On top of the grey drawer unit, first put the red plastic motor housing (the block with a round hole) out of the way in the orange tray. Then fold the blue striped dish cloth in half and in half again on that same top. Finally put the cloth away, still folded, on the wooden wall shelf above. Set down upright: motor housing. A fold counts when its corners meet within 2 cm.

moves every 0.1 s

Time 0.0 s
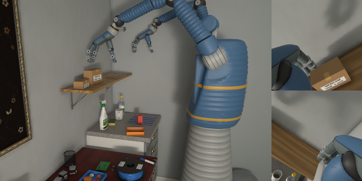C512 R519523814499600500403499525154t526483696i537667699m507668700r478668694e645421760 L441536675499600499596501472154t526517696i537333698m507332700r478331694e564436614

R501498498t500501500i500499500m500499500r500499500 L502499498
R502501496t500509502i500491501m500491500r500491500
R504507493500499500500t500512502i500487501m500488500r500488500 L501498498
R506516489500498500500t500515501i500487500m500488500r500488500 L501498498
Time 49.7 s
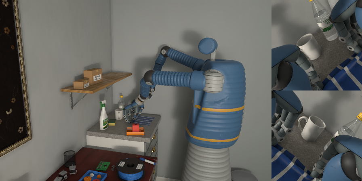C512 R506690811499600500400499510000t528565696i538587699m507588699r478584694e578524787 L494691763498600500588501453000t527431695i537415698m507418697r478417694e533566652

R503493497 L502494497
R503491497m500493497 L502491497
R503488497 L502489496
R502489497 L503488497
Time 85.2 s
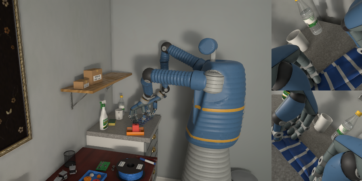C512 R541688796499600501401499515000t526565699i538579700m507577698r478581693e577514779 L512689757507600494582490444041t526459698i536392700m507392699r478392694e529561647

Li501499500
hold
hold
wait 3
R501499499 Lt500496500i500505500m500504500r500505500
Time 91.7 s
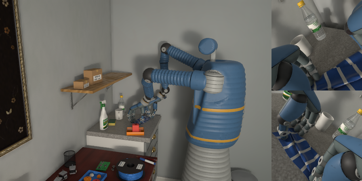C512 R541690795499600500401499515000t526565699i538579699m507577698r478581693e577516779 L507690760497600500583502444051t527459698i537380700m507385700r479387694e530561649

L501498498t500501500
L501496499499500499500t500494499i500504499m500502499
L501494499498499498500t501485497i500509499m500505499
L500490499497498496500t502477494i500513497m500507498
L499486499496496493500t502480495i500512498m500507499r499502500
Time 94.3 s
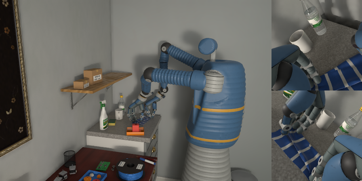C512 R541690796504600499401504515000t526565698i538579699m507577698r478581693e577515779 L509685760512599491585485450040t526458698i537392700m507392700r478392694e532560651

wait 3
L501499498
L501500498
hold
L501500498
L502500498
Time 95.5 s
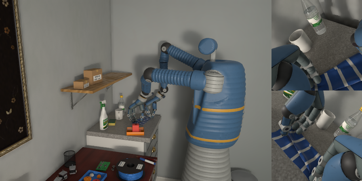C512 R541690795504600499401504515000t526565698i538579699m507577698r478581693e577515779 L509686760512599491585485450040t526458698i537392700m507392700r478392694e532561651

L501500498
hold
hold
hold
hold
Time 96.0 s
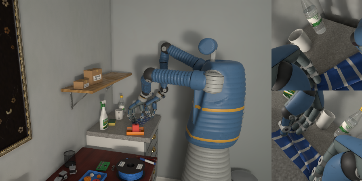C512 R541690795504600499401504515000t526565698i538579699m507577698r478581693e577515779 L509687759512599491585485450040t526458698i537392700m507392700r478392694e532561651

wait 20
L502499498501500501500
L502500497502500503500
L502501496503500505500
L503502496504500507500
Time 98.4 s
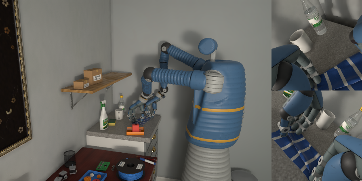C512 R541690795504600499401504515000t526565698i538579699m507577698r478581693e577515779 L509687759508599494586490450040t526458698i537392700m507392700r478392694e532560651

L503503496504499508500e501505502
L504504496505499508500e500508500
L504503496504500507500e497514498
L503502496503500505500e497515497
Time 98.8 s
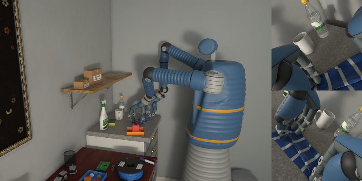C512 R541690795504600499401504515000t526565699i538579699m507577698r478581693e577515779 L509689759499600499586501450040t526458698i537392700m507392700r478392694e531559650

Le498513498
L500500498
L502501498500500500500
L501498499
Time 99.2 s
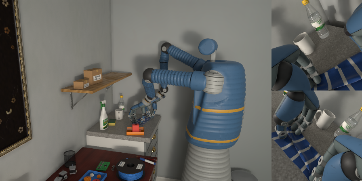C512 R541690795504600499401504515000t526564699i538579699m507577698r478581693e578515779 L509689759497600500587503450040t526458698i537392700m507392700r478392694e530562649

hold
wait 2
L501499498
L501500499
L501501499
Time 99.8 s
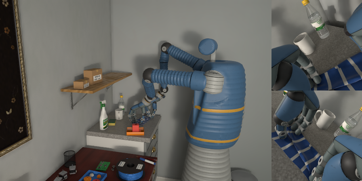C512 R541690795504600499401504515000t525564699i538579699m507577698r478581693e577515779 L509690759497600500587503450040t526458698i537392700m507392700r478392694e530561649

L501502499
hold
L501501498
L501501498
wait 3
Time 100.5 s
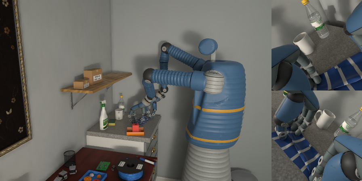C512 R541690795504600499401504515000t525564699i538579699m507577698r478581693e577515779 L509690759497600500587503450040t527458698i537393700m507392699r478392694e531562649

Lt500500501m499499500
Li501499500
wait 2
L501501498
L501501498500500500500t500501500
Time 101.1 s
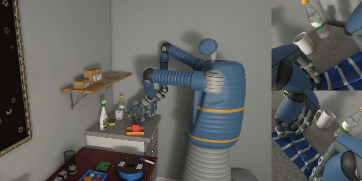C512 R541690795504600499401504515000t525564699i538579699m507577698r478581693e577515779 L509690759497600500586502450040t526458698i538392700m506392699r478392694e531562649

L501500498499500499500m501500501
Li499500500
hold
L501501498
hold
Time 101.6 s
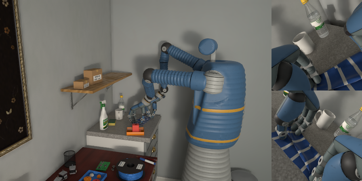C512 R541690795504600499401504515000t525564699i538579699m507577698r478581693e577515779 L509690759498600499587501450040t526458698i537392700m507392700r478392694e531562649

Lm500499500
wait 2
Li500492501m500494500r501492500
Li500491501m500493500r501491501
Li500491501m500493500r501491501
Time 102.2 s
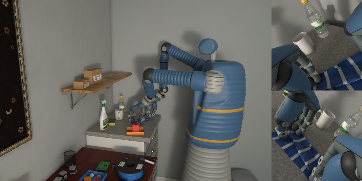C512 R541690795504600499401504515000t525564699i538579699m507577698r478581693e577515779 L509690759498600500586502450046t526458698i537387700m507387699r479384694e531562649

L501500498i500491501m500492501r500491501
Li500491501m500492501r500492500
Li500491500m500492500r500492500
Li500492500m500492500r500492499
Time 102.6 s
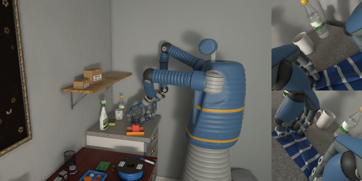C512 R541690795504600499401504515000t525564699i538579699m507577698r478581693e577515779 L509690759498600500586502450054t526459698i537379701m507379700r479375695e531562649

Li500492500m500492500r499492499
Li500491500m500491501r499492499
Li500491500m500491500r499494500
Li500492500m500492500
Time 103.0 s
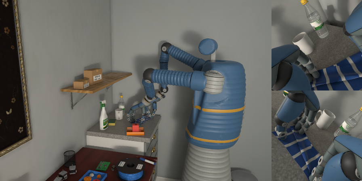C512 R541690795504600499401504515000t525564699i538579699m507577698r478581693e577515779 L510690759498600500586502450063t526458698i537370700m507368699r478364694e531562649

Li500493500
hold
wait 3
L500501497500500500500
L500501497501499501500
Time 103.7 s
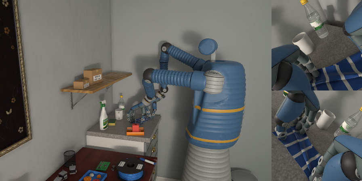C512 R541690795504600499401504515000t525564699i538579699m507577698r478581693e577515779 L510690759498600500586502449066t526458698i537366700m507366699r478363694e531562649

hold
hold
L500502498
hold
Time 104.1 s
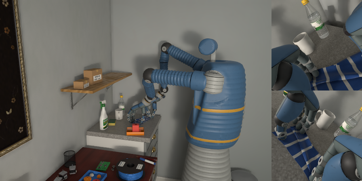C512 R541690795504600499401504515000t525564699i538579699m507577698r478581693e577515779 L509690759497600500587503450067t526458698i537365700m507365699r478363694e531562649

hold
L500501498
hold
R501500499
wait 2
Li499492500m500489501r501489500
Li499498501
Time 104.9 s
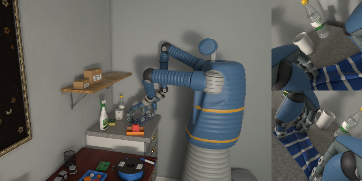C512 R541690795504600499401504515000t525564699i538579699m507577698r478581693e577515779 L509690759497600500586502450072t526458698i537361700m508360700r478357694e531562649

Li499499501m500488501r501489499
Li500499501m500488500r500489499
L500501497500500500500i500497501m499488500r500490499
Li500496500m499488500
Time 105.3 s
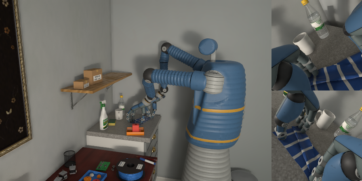C512 R541690795504600499401504515000t526564699i538579699m507577698r478581693e577515779 L509690759497600500586503450080t526458698i536359702m507347700r479344693e531562649

Li500495500m499488499r500495500
Li500495500m500490499
Lm500493500r500497500
Li500496500r500497500
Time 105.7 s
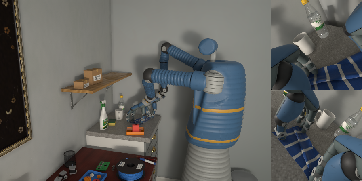C512 R541690795504600499401504515000t525564699i538579699m507577698r478581693e577515779 L509690759498600500586502450090t527458698i536352702m507334700r478338693e531562649

Li500496500m500499500r500497500
Li500496500r500497500
Li500496500r500497500
Li500496500
L500499498499500499500i500495499r500498500
L500499498498500498500i500494499
L499498499498500497500i500494499
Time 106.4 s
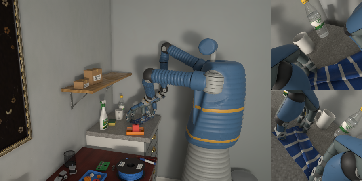C512 R541690795504600499401504515000t525564699i538579699m507577698r478581693e577515779 L509690759499600499586500450094t527458698i536343701m507334700r478334693e531562649

L500498499498500497500i500496499
L500497499498500496500i500494498
L500498499498500496500m501499500
R501498499 L501498499500500500500i500495498
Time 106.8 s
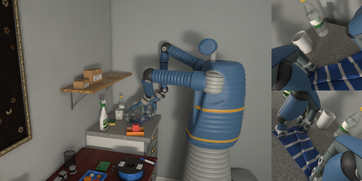C512 R541690795504600499401504515000t525564699i538579699m507577698r478581693e577515779 L509689759503600497586496450096t526459698i536339701m507334699r478334693e531562649

Li501495499
Lm500499501
hold
Lm499501500
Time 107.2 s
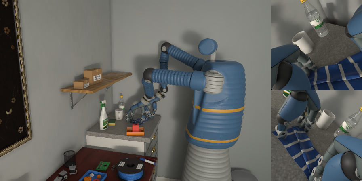C512 R541690796504600499401504515000t525564699i538579699m507577698r478581693e578515779 L509689759501600497586498450099t526459698i537335699m507333700r478334693e531561650

hold
L500499498i500501501m499502499
L498499498m500500499
L496500498i499500500
